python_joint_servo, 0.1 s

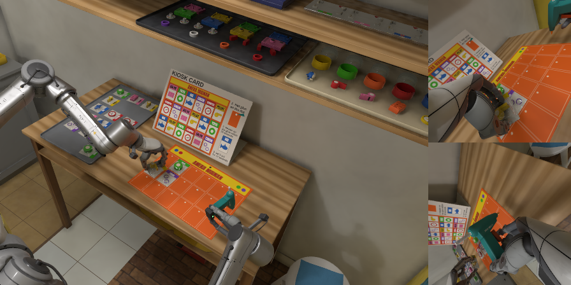R joints 29 58 -7 92 111 -76 96, 652 -322 128, -1 100 4, 44 4 -90, 44, tips 14 25 137, 33 106 136, 8 64 128, -15 64 127. L joints 95 44 -99 113 52 -58 91, 659 11 84, -1 0 -100, -97 25 1, 41, tips 14 -21 134, 26 -78 136, 7 -79 135, -11 -47 60. Torso joints 612. Base. Camera 93 -716 1063, 58 45 -68, 68 -73 9
right.servo_j([0.507, 1.014, -0.127, 1.607, 1.940, -1.326, 1.670])
right.gripper.move(0.044)
right.move_thumb(0.014, 0.025, 0.137)
right.move_index(0.033, 0.106, 0.136)
right.move_middle(0.008, 0.064, 0.128)
right.move_ring(-0.015, 0.064, 0.127)
left.servo_j([1.661, 0.773, -1.731, 1.971, 0.901, -1.021, 1.587])
left.gripper.move(0.041)
left.move_thumb(0.014, -0.021, 0.134)
left.move_index(0.026, -0.078, 0.136)
left.move_middle(0.007, -0.079, 0.135)
left.move_ring(-0.011, -0.047, 0.060)
torso.move(0.612)
base.move(0.000, 0.000, 0.000)

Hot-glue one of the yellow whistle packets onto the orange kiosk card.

right.servo_j([0.509, 1.016, -0.126, 1.609, 1.941, -1.326, 1.671])
right.gripper.move(0.029)
right.move_thumb(0.022, 0.068, 0.123)
right.move_index(0.034, 0.111, 0.135)
right.move_middle(0.006, 0.049, 0.120)
right.move_ring(-0.012, 0.049, 0.120)
left.servo_j([1.695, 0.606, -1.711, 1.833, 0.957, -1.123, 1.694])
left.gripper.move(0.027)
left.move_thumb(0.014, -0.036, 0.131)
left.move_index(0.024, -0.071, 0.134)
left.move_middle(0.006, -0.071, 0.133)
left.move_ring(-0.011, -0.046, 0.060)
torso.move(0.610)
